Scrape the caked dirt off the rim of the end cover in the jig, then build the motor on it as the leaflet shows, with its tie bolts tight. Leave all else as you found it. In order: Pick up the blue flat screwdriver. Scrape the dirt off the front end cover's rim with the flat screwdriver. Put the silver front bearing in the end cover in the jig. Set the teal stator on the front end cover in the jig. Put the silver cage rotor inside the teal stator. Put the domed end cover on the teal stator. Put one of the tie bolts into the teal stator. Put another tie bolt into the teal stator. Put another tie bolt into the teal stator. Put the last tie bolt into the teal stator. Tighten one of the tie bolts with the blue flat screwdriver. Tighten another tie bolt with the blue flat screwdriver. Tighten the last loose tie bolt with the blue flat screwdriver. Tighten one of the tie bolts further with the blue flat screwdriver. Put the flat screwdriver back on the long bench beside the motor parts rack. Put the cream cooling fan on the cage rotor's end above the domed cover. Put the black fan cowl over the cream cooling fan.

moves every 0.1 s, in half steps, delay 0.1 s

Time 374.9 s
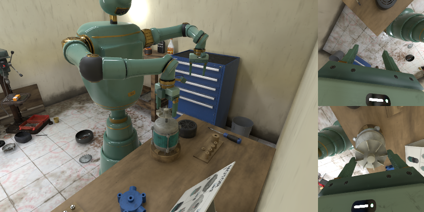C528 R510603438501600499568499427091e445542405 L561590532500600499401500514070e546530603

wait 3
R502514506
R505528509
R505528506
R502522503
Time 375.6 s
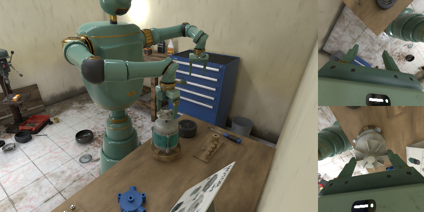C528 R511608439500600499568499427091e446545406 L561590532500600499401500514070e546530603

R500512503
hold
hold
hold
R500502500
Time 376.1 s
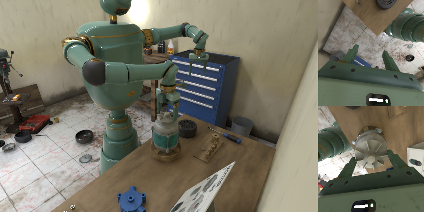C528 R511609439501600499568499427091e447546406 L561590532500600499401500514070e546530603

R499506498
R499508498
R499508498
R500508500
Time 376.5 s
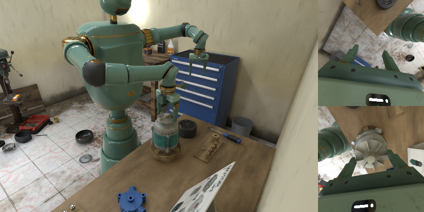C528 R511611439501600500568499427091e446547406 L561590532500600499401500514070e546530603

R500510500
R500510500
R500508500
R501508502
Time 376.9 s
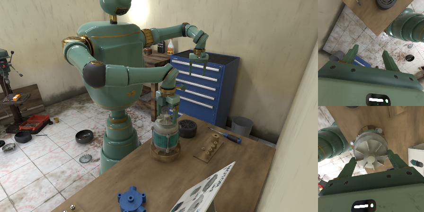C528 R511613439501600499568499427091e446549406 L561590532500600499401500514070e546530603

R501508502
R500508500
R500508500
R500506500
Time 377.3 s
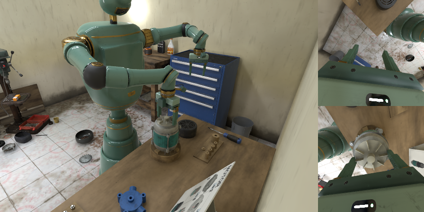C528 R511615439500600499568499427091e446550407 L561590532500600499401500514070e546530603

R500498500
hold
hold
hold
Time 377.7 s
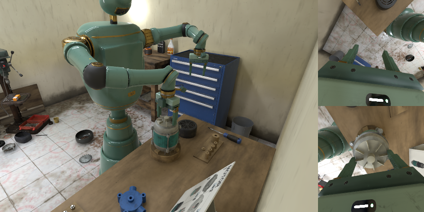C528 R511615439500600500568499427091e446550407 L561590532500600499401500514070e546530603

hold
hold
R501498502
hold
R501496502
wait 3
R501496502500500500515
hold
hold
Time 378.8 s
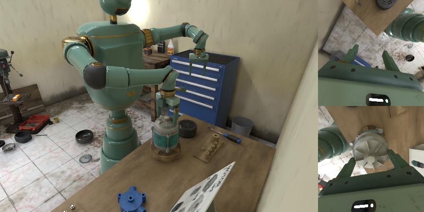C528 R511614439500600500568500427106e447549407 L561590532500600499401500514070e546530603

hold
R497496500 L499500498
R497472500 L499506493500506500500
R501446504 L500514487498512501500
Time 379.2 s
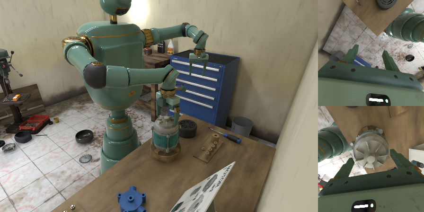C528 R511612439500600500568499427106e447548406 L561590532500600499401500516070e547530602

R508444527500506497500 L499526476497520502500
R516458553502512496500 L500536464495526504500
R520480565505520494500 L502542460495532504500
R524500570507530489500 L503544458495534504500
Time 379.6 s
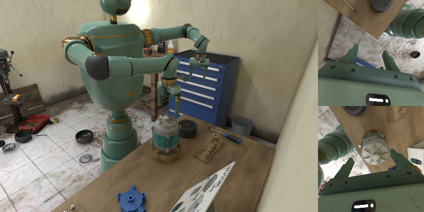C528 R514603449504600501561498421106e451542409 L561598525497600497406498534070e550532596

R526514576506534488500 L500546454494534505500
R528522579506534488464 L501546456492534503500
R528528575507534487500 L503546458494534502500
R526534569507532487500 L503544458494536502500
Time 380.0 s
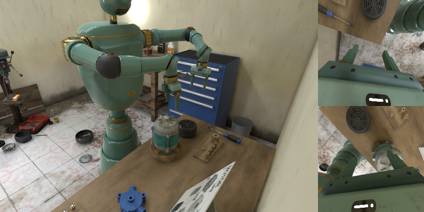C528 R521607465513599503538498407070e459544416 L562608515492600495418496558070e553537586

R520544558507528489500 L501542456495534504500
R518554552505524491500 L501544456494534505500
R514574545502514493500 L500546454494534505500
R513590536 L500546457494534502500
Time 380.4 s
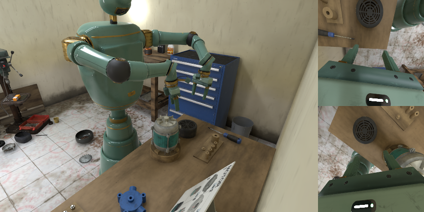C528 R525620477520598503521499402070e464552423 L562619505486599494437496577070e555544576

R507588522 L500544457494534502500
R500574510 L500544457495534504500
R500544503 L500544457495534504500
L501542459492534503500e496528450
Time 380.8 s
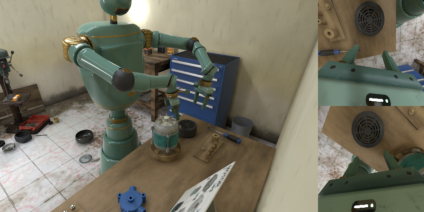C528 R526635480520598503521499402070e465562429 L562629495482598495459497591070e555551565

L502538463494530502500
L501532469496524501500
L501520479496516501500
L500510487497510500500
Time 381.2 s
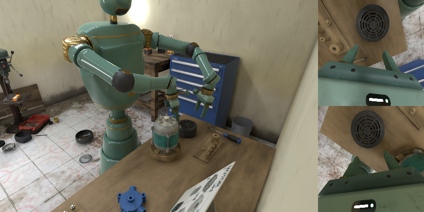C528 R526636480521598503521499402070e465563428 L562636488479598496477499597070e554556556

L499504496
hold
L500500500500500500500
hold
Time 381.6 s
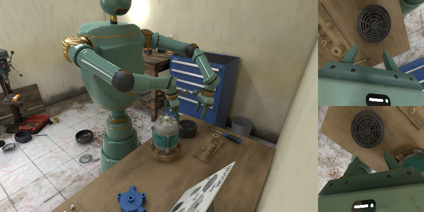C528 R526635480521598503521499402070e465563428 L562637488479598496479500598070e554557555

hold
L498498501
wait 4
R500520500 L500518500
R500542500 L503540500
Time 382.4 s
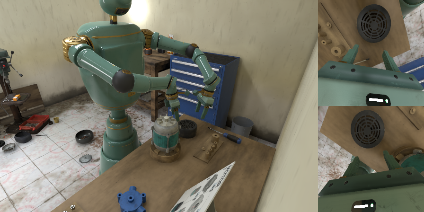C528 R526636480521598503521499402070e465564429 L562637488479598496479500598070e553558555

R501554502 L503554500
R501558502 L503558500
R498558501 L500554500
R497552500 L498550501
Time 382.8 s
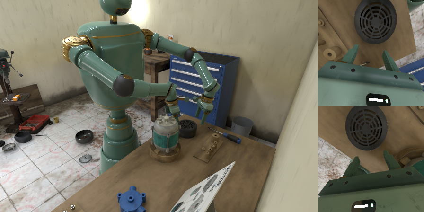C528 R527648480520598503521499402070e464572433 L563649488478598496479499598070e551566551

R498544501 L498544501
R501536502 L500534500
R506520501 L493520498
R510506503 L489506499
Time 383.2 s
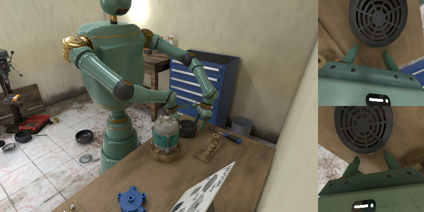C528 R527658480520598503521499402070e463576436 L563658488479598496479500598070e548570549

R512498503 L486500498
R512498503 L488498497
R510498503 L488498497
R507498502 L490498497
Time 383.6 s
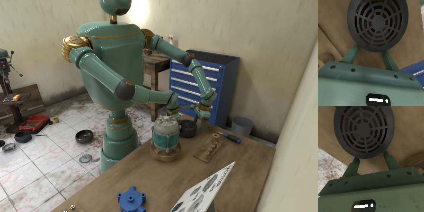C528 R529658481521598503521499402070e464577438 L560658487479598496479500598070e548570549

R507498502 L492498499
R508500504 L490500497
R510500503 L488500497
R510498503502500499500 L485500497
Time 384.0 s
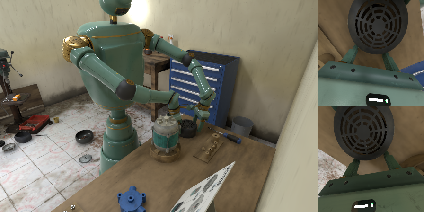C528 R530658481520598503521499402070e465577439 L560658487480598496478500598071e549570550

hold
hold
R510470503 L485472497e508480504
R510440503 L486444495
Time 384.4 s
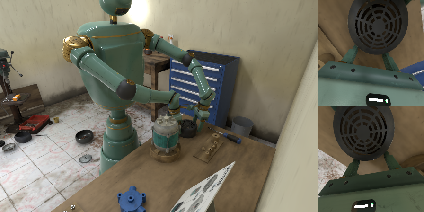C528 R530658481519598503521500402071e465575439 L559658487481598496478500598071e550568551

R510420500 L485424494
R508414501 L482418493
R507408499 L483412491
R505408496 L480412490
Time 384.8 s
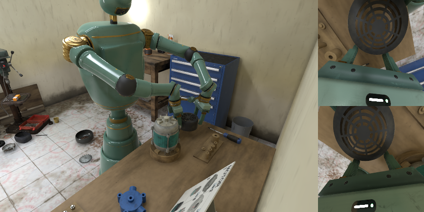C528 R530641481519598503520499402071e467565433 L560641487482598496478500598071e553558554

R504408495e504440472 L479412489e511450507
R501408492 L476412486
R497410487 L472414481
R491412479 L468414472
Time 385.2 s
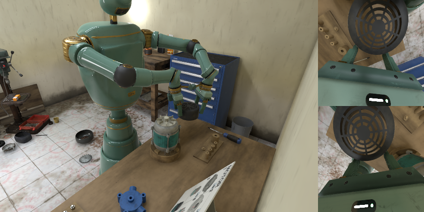C528 R529624479519598503520499402071e467556428 L558624485482598496478500598071e555550556

R483424468 L458426459
R474434457 L450436448
R467450445 L441452437
R460464435 L436466431
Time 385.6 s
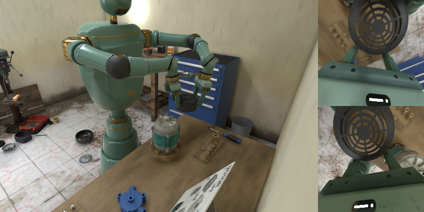C528 R523607471519598503520499402071e459543417 L552607476482598497478499598071e554540548

R457470432 L434474427e481484436
R459472433 L432476429
R457472435 L432474429
R457472435 L431474427
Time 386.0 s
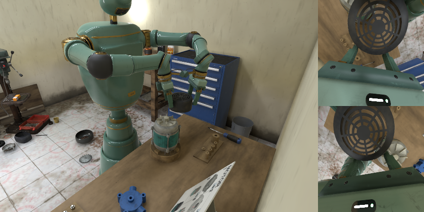C528 R512601456519598503521500402071e445540405 L541601462482598497478499598071e549536534

R456474433 L431474427
R458478436 L433478430
R466488446 L439488438
R475500458 L449500451
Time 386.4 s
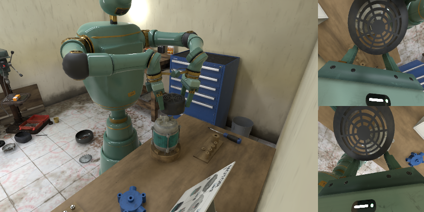C528 R501597441519598503521500402071e429538397 L530597447482598497478499598072e541535520

R488516474 L461518467
R497528487 L471530479e485516481
R503520498 L477524490e493510491
Le499508498
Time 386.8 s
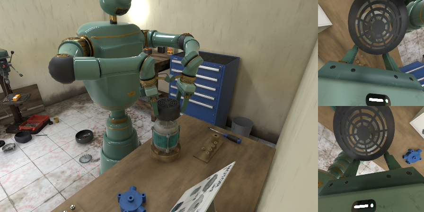C528 R497602436518598503521499402071e425541396 L526601442481598497478499598071e537538515

hold
R508496504
hold
hold
hold
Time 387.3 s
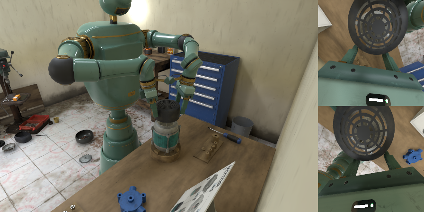C528 R496602436518598503520499402071e425541396 L526602441481598497478499598071e537538515

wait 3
R507504502 L484506495
R507512502 L484514495
R507520502 L484522495
R508524504 L485526497
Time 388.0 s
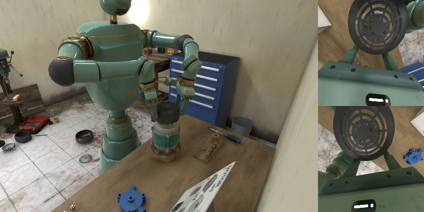C528 R496605435519598503520499402071e424543396 L526605441481598497478499598072e537540515

R508526504 L485528497
R506524505 L485528497
R505520504 L483524498
R508518504 L485520497
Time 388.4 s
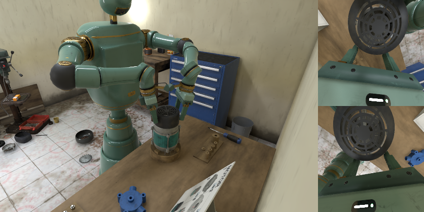C528 R496611435519598503520499402071e425547396 L526611441481598496478499598072e537544515

R508514504 L486516498
R508508504 L483512498
R507502502
L485500497
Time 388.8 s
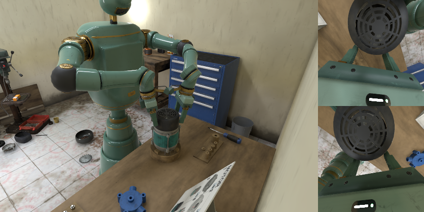C528 R496614436519598503520499402071e425548396 L526614441481598496478499598072e537546515

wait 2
R508498504 L485500497
R508502504 L485504497
R508504504 L485506497
R507504502 L485508497
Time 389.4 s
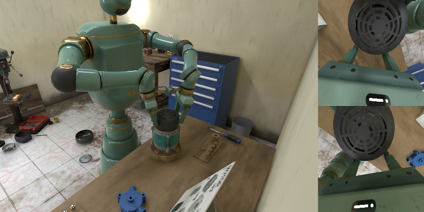C528 R496615436519598503520499402071e425549396 L526615441481598496478499598072e536546515

R507506502 L485508497
R508506504 L486508498
R508506504 L486508498
R508504504 L485508497
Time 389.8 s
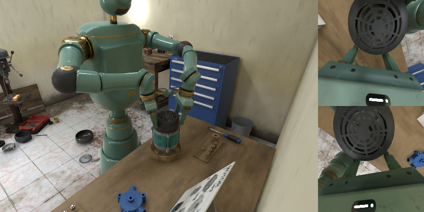C528 R496617436519598503521499402071e425551397 L526617441481598496478499598072e536548515

R507502502 L485504497
R500498500500500500500 L500498500500500500500
hold
R501498502
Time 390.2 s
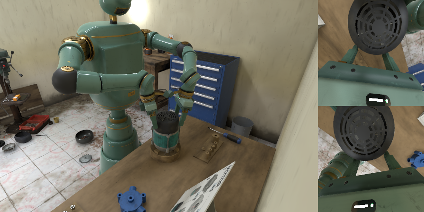C528 R496617436518598503521499402070e425550397 L526617441482598496478500597070e536548514

hold
L498500501
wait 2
R496498501 L504498502
R489498499 L511500504
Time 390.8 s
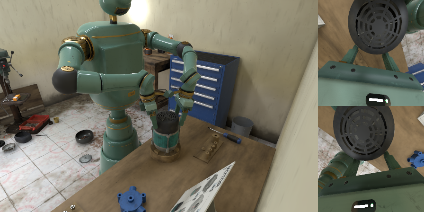C528 R496617436518598503521499402070e424551396 L526617441481598496478499598070e536548515

R485500497 L516500505
R483500498 L516500505
R483500498 L515498503
R485496497 L514496505
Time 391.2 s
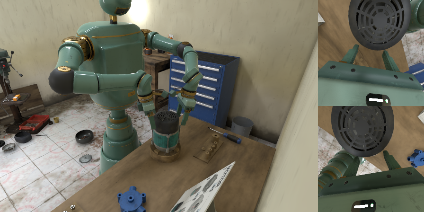C528 R493617435519598503520499402070e421551396 L529617442481598496478499598070e537548515

R489482499 L510482503
R494464499 L506464501
R497448500 L504448502
R493440498 L505442506
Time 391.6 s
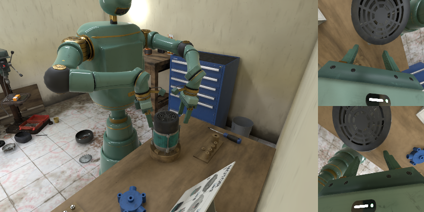C528 R491612434519598503520499402070e419546395 L531612442481598496478500598070e538545516

R483454488500498503500 L508458517502496499500
R470474475499496506500 L510480530502488499500
R457478457499494508500 L516488551503480498500e534474550
R445474442496492511500 L524488570505472496500e540468565
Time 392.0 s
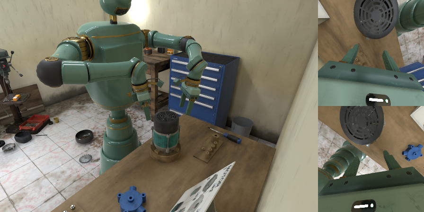C528 R488604431517598503522499402070e415542394 L533605446482598496474499597070e541541520

R435470436496490511500 L528484585505468496500e543470581
R433468436497490512500 L530484591506466498500e537470583
R435468436495490514500 L530484591506466498500e529468584
R434468435494490512500 L530484591505466496500
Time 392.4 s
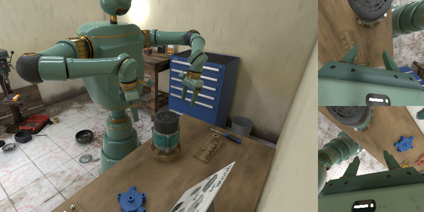C528 R473596416508600502530499405070e397538393 L540601466486599495449498586070e552532542

R437470438496492511500 L530484591506466498500
R442472441497492512500 L530484591508464497500
R456480456497494510500 L531484589508464497500
R472488471498496507500 L534486590506466495500
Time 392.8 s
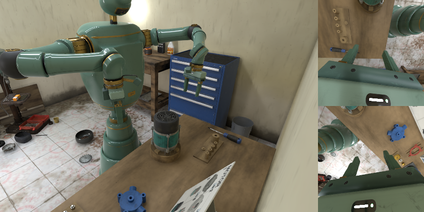C528 R461591405501600500535499407070e388536394 L546598483490599495431497572070e555528556

R487494487 L534486593506466495500
L531484592506466498500
L531482592506466498500
L532484594508466497500e481486580
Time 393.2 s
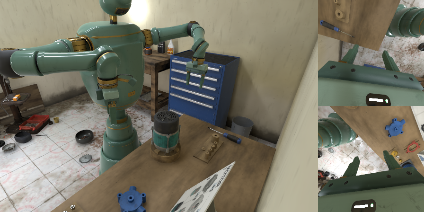C528 R457589401499600499537500407070e386536395 L553595503494600496414497552070e554525575

L531484592506466495500
L530484588506466495500
L527488580508470497500
L521490567506474498500
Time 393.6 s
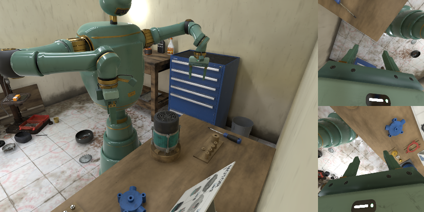C528 R457589401499600499537499407070e386536395 L560591525499600499403499525070e548525597

R499500498 L514492545503482498500
L508494527503490498500
L504498512
L502498503
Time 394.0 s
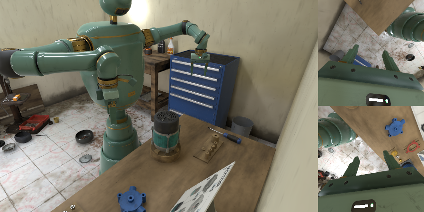C528 R457589401499600499537499407070e386536395 L563590533500600501401500513070e546526602

hold
hold
hold
hold
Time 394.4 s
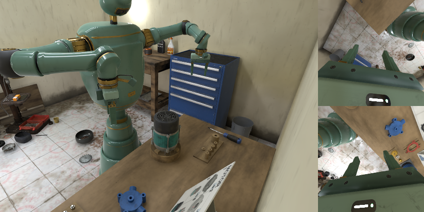C528 R457589401498600499537499407070e386536395 L563590534500600501401500513070e546526602

hold
hold
hold
hold
